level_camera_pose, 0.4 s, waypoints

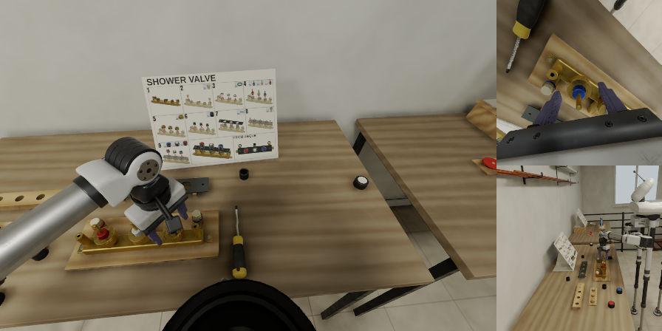R -184 473 242, 0 100 0, -58 0 -81, 69. Base. Head -6 47. Camera 561, 0 73 68, 100 0 0
R454618311500600500442500419069 B500500500 E500500

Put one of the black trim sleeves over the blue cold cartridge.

R459603318500600500429500429063 B500501500
